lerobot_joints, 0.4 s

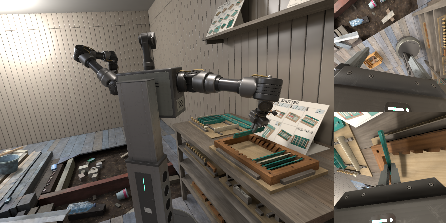R joints 102 116 -114 116 -61 7 -40, 261 -563 116, 34 29 -90, -69 -58 -44, 7. L joints 2 129 7 122 -73 37 130, 336 493 398, 0 0 -100, 0 -100 0, 110. Torso joints 814. Base. Camera -955 -550 560, 88 41 -24, 39 -91 -11
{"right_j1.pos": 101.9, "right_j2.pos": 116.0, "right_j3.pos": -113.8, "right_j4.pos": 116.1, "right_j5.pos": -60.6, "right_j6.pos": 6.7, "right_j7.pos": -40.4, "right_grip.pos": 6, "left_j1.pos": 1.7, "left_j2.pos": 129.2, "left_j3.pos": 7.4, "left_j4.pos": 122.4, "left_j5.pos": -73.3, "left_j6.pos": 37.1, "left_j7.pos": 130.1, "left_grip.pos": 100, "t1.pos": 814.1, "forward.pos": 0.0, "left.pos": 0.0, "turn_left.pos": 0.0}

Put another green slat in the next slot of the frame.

{"right_j1.pos": 96.8, "right_j2.pos": 127.8, "right_j3.pos": -109.7, "right_j4.pos": 105.6, "right_j5.pos": -63.0, "right_j6.pos": 19.9, "right_j7.pos": -61.3, "right_grip.pos": 0, "left_j1.pos": 1.6, "left_j2.pos": 129.2, "left_j3.pos": 7.4, "left_j4.pos": 122.5, "left_j5.pos": -73.2, "left_j6.pos": 37.0, "left_j7.pos": 130.2, "left_grip.pos": 100, "t1.pos": 814.5, "forward.pos": 0.3, "left.pos": 0.0, "turn_left.pos": 0.0}
